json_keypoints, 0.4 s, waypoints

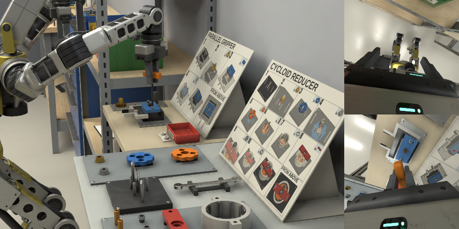R 434 -378 145, 0 0 -100, 86 50 0, 17. L 255 114 224, 0 0 -100, 0 -100 0, 110. Base. Camera -194 -2085 584, 36 89 -29, 92 -38 -1
{"right": {"points": [434.1, -377.8, 264.9, 418.3, -387.0, 144.9, 450.5, -368.2, 145.0]}, "left": {"points": [254.9, 113.6, 343.7, 254.9, 48.6, 223.7, 254.9, 178.6, 223.7]}, "base": [0.0, 0.0, 0.000]}

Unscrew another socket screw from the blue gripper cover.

{"right": {"points": [435.3, -377.0, 264.0, 426.7, -381.9, 144.0, 444.4, -371.9, 144.0]}, "left": {"points": [254.9, 113.7, 343.7, 254.9, 48.7, 223.7, 254.9, 178.7, 223.7]}, "base": [-0.2, 0.1, 0.000]}
